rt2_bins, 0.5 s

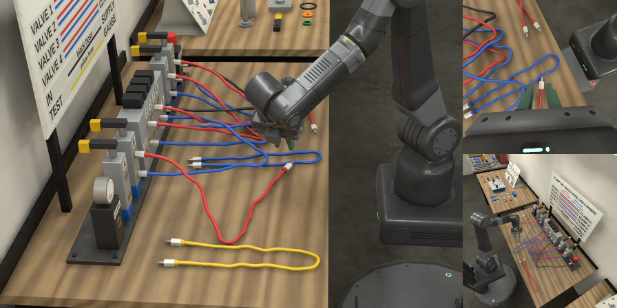R 411 82 88, -14 -48 -87, -96 29 -1, 26. Base. Camera 302 1563 1025, 13 -83 -54, -99 -13 -5

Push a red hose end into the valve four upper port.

0 128 127 119 126 130 115 205 128 128 128
